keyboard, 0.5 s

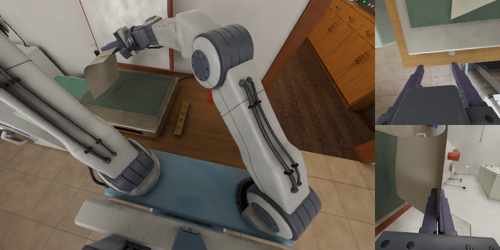R -325 262 517, -92 34 19, -33 -94 8, 2. L -513 373 348, 0 100 0, 97 0 -22, 56. Camera 1335, 0 85 53, 100 0 0

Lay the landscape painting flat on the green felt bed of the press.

R> d14 f34 s1 l1 x2
